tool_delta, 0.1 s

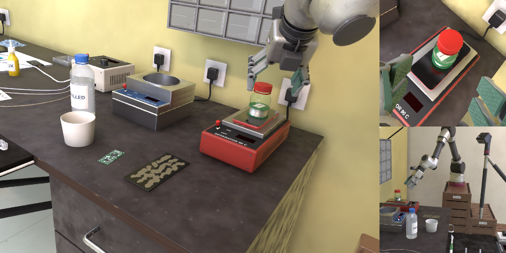R 200 161 639, 5 80 60, 100 0 -8, 84. Camera 355, 5 41 91, 99 -11 0

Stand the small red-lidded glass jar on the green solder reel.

done
